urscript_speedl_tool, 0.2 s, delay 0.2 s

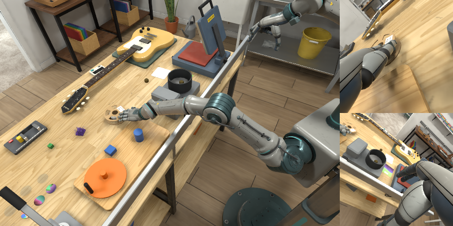R 359 504 807, 0 100 0, -78 0 63, 93, tips 15 -10 122, 24 103 119, 6 105 123, -8 32 79, -18 32 70. L -205 908 735, -5 100 7, 89 8 -46, 27, tips 55 -104 75, 27 -140 92, 4 -150 97, -17 -142 92, -40 -120 81. Camera 1782, -3 75 66, 100 4 0

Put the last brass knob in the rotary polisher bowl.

speedl(in_tool([0.000, 0.000, 0.000, 0.00, 0.00, 0.00]), a=5) # right
rq_move(0) # right
set_thumb([0.000, 0.000, 0.000]) # right
set_index([0.000, 0.000, 0.000]) # right
set_middle([0.000, 0.000, 0.000]) # right
set_ring([0.000, 0.000, 0.000]) # right
set_little([0.000, 0.000, 0.000]) # right
speedl(in_tool([-0.004, 0.018, -0.002, -0.06, 0.00, -0.01]), a=5) # left
rq_move(184) # left
set_thumb([0.000, 0.000, 0.000]) # left
set_index([0.000, 0.000, 0.000]) # left
set_middle([0.000, 0.000, 0.000]) # left
set_ring([0.000, 0.000, 0.000]) # left
set_little([0.000, 0.000, 0.000]) # left
